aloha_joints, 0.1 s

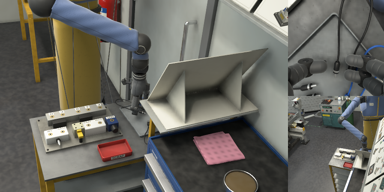R joints 78 33 -104 86 -67 -9 18, 801 -185 26, 2 2 -100, -56 83 1, 31, tips 0 -27 159, 15 26 160, -15 26 160. Torso joints 909. Base. Camera 1937 -1089 1116, -63 52 -57, 60 80 6
[1.361, 0.568, -1.811, 1.502, -1.178, -0.162, 0.323, 0.20, 0.000, -0.027, 0.159, 0.015, 0.026, 0.160, -0.015, 0.026, 0.160, 0.909, 0.000, 0.000, 0.000]

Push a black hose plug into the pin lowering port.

[1.349, 0.562, -1.813, 1.483, -1.167, -0.165, 0.312, 0.16, 0.000, -0.026, 0.159, 0.015, 0.022, 0.160, -0.015, 0.022, 0.160, 0.909, 0.000, 0.000, 0.000]
